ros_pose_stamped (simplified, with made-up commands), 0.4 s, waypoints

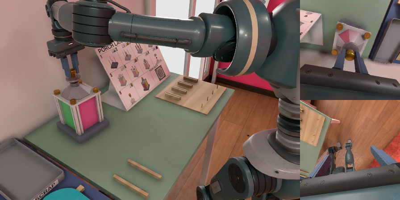R 357 -215 371, 0 0 -100, 0 -100 0, 110. L 309 658 246, 0 0 -100, -72 69 0, 25. Base. Camera -458 493 614, 82 -12 -55, -15 -99 0
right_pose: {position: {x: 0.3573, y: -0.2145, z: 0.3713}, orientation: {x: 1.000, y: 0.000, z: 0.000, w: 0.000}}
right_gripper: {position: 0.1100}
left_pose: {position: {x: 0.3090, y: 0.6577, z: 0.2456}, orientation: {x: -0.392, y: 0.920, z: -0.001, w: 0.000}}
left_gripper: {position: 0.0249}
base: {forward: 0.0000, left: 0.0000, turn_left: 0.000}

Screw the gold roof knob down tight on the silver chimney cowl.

right_pose: {position: {x: 0.3572, y: -0.2147, z: 0.3713}, orientation: {x: 1.000, y: 0.000, z: 0.000, w: 0.000}}
left_pose: {position: {x: 0.3091, y: 0.6578, z: 0.2476}, orientation: {x: -0.392, y: 0.920, z: -0.001, w: 0.000}}
left_gripper: {position: 0.0389}
base: {forward: 0.0000, left: 0.0001, turn_left: 0.000}
